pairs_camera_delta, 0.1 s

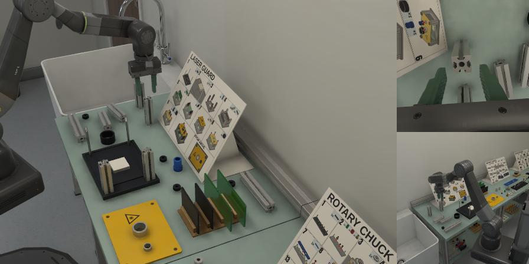R -191 -153 1807, 1 82 57, -92 22 -31, 46. Base. Camera 1923, -1 -82 -57

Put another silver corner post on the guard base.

position x=+2 y=+25 z=+18 rotation rx=+0.1 ry=+0.0 rz=-0.1 grip=-2 | base forward=+0 left=+0 turn_left=+0.0
